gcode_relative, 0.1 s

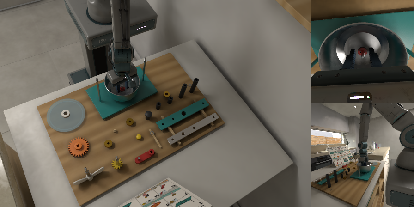R 401 -81 50, 0 0 -100, 6 -100 0, 33. Base. Camera 927 -333 954, -38 33 -87, 50 86 11

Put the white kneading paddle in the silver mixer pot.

G91 G1 X-0.2 Y0.8 Z10.4
